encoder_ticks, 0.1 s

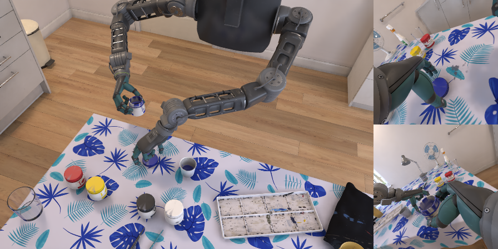R joints -23 68 7 124 73 -17 64, 498 -264 107, 29 86 -42, 95 -31 0, 52, tips 15 12 124, 25 79 125, 6 80 125, -10 43 56. L joints 73 -2 -79 54 59 -53 17, 648 -142 28, 1 1 -100, -75 66 0, 78, tips 15 0 125, 24 -93 126, 6 -93 125, -10 -40 66. Torso joints 205. Base. Camera 1212 184 919, -64 -21 -74, -34 94 2
1784,2820,2124,3459,2880,1853,2771,52,15,12,124,25,79,125,6,80,125,-10,43,56,2882,2023,1145,2659,2723,1441,2240,78,15,0,125,24,-93,126,6,-93,125,-10,-40,66,205,0,0,2048

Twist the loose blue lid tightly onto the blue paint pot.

1784,2820,2122,3458,2881,1855,2770,37,20,62,107,22,52,118,5,54,117,-10,43,56,2884,2023,1128,2655,2732,1453,2244,78,15,0,125,24,-93,126,6,-94,125,-10,-41,66,206,0,0,2048
